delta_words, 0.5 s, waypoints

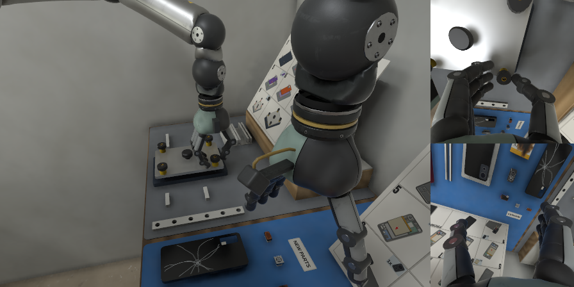R 99 270 225, 0 100 0, -57 0 82, 126, tips 0 -75 145, 23 74 147, 0 74 147, -23 74 147. L -23 398 577, 0 100 -1, 97 0 25, 33, tips 0 26 145, 23 -23 146, 0 -24 147, -23 -23 146. Base. Camera 464, -3 53 85, 100 5 0

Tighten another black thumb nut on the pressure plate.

R right 0t500500500i500500500m500500500r500500500 L right 1 near 1 ccw 67 close 1t500500500i500499500m500500500r500499500 B500500500
